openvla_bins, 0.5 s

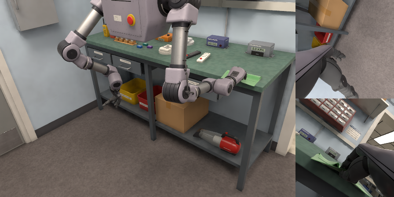R 499 -116 1273, 56 20 81, 35 -94 -1, 0, tips 15 36 124, 21 49 125, 5 49 126, -11 47 122, -28 49 109. L -247 45 1514, -62 69 37, -55 -5 -83, 96, tips 15 12 123, 26 -105 124, 5 -106 125, -16 -106 122, -40 -102 103. Base. Camera 1486, -8 -86 -51

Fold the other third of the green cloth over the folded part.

131 122 129 82 110 166 0 129 131 127 128 127 128 128 127 128 128 128 128 128 128 128 128 128 128 128 128 128 255 128 128 128 128 128 128 128 128 128 128 128 128 128 128 128 128 128 128
